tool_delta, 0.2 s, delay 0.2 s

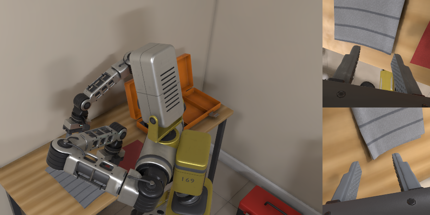R -328 1132 1169, -24 94 -24, -69 -34 -65, 49. L -165 1133 991, -23 94 -24, 69 34 64, 49. Base. Camera 1208, 4 61 79, 100 -6 0

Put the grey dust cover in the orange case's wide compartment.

R502507476521497521512 L504454491480503521512 B500500500
